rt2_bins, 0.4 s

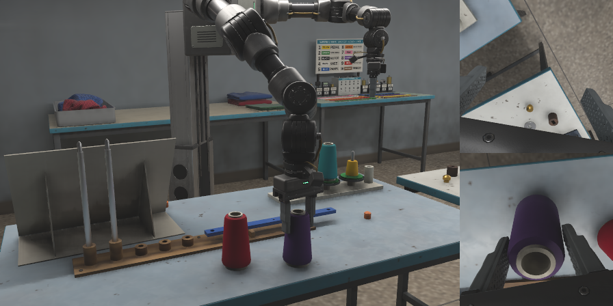R 460 -646 97, 0 1 -100, -63 -78 0, 58. L 573 263 323, 0 0 -100, 0 100 0, 110. Camera 649 -1589 485, -34 91 -22, 94 35 -2

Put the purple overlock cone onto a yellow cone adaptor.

0 127 129 150 128 128 128 134 128 128 128 128 128 128 0
